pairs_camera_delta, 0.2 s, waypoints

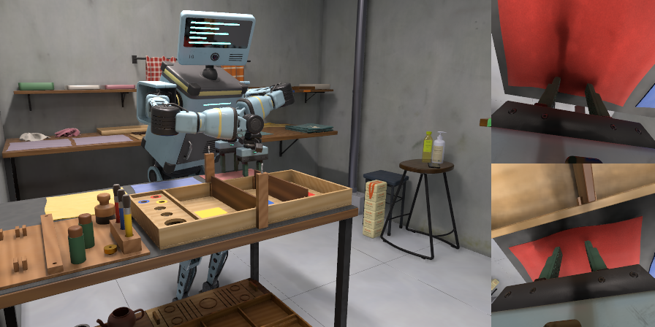R 25 58 1386, 1 98 21, -88 11 -47, 44. L -66 23 1549, 1 97 22, -87 11 -47, 48. Base. Camera 377, -1 -98 -21

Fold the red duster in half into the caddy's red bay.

R: position x=+0 y=+1 z=+0 rotation rx=-0.1 ry=+0.0 rz=-0.1 grip=-1 | L: position x=+0 y=+0 z=-1 rotation rx=-0.4 ry=+0.0 rz=+0.0 grip=+2 | base forward=+0 left=+0 turn_left=+0.0
